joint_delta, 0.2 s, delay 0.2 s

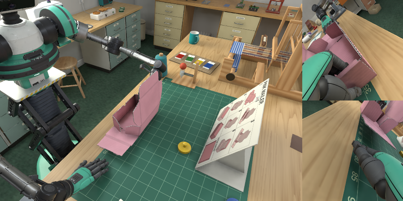R joints 55 30 -51 42 107 -80 -98, 542 -204 853, -1 23 -97, -3 97 23, 27, tips 56 104 74, 27 140 101, 4 151 106, -18 144 97, -40 123 85. L joints 46 46 -40 68 105 -84 -88, 500 260 914, 2 -18 -98, 4 98 -18, 3, tips 15 -35 124, 21 -54 125, 4 -52 124, -12 -50 121, -28 -52 109. Torso joints 329. Base. Camera 949 -414 1615, -39 66 -64, 85 53 3

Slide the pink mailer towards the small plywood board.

R508485497486495497497499t501500500i500502497m500501498r500500500 L500500501499501500498497t502461480i498530482m501510495r501505497l500500500 B500500500
